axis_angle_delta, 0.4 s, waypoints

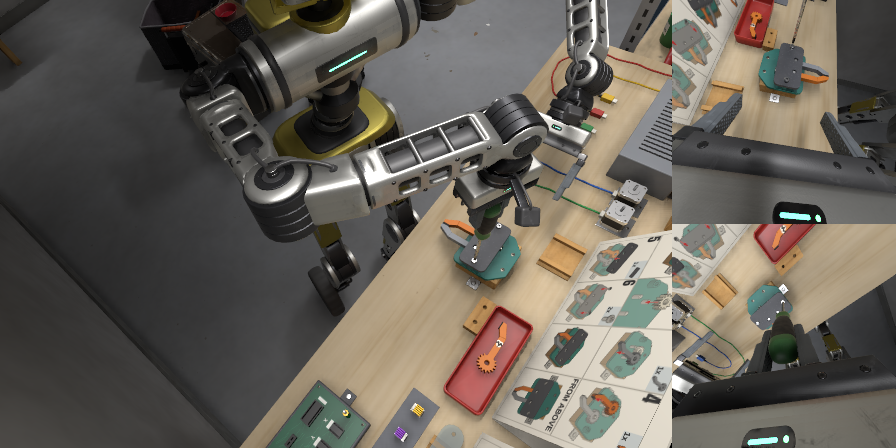R 422 54 237, -1 -1 -100, -10 -100 2, 29. L 364 225 119, 26 -72 -65, -94 -34 0, 110. Base. Camera 661 -258 881, -49 14 -86, 50 85 -15

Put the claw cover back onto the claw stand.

right position: 0.0 -0.2 -0.1; rotation: 0.00 0.01 1.00 43.5; gripper: 0.0
left position: 0.0 0.0 0.0
base: 0.0 0.0 0.0
